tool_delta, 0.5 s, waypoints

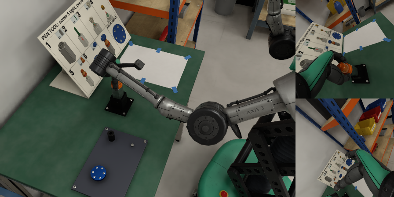R 167 393 874, -93 29 -22, -15 24 96, 96, tips 15 -12 123, 21 106 124, 4 106 125, -13 107 122, -28 104 102. L -113 708 644, -1 100 -1, 2 -1 -100, 31, tips 17 -24 124, 24 -71 125, 6 -70 125, -10 -43 56, -22 -42 51. Base. Camera 841, 0 78 63, 100 0 0

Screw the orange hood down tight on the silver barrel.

R500501500t500500500 L500500500500500500503t500501500i500498500m500499500r500501500l500500500 B500500500
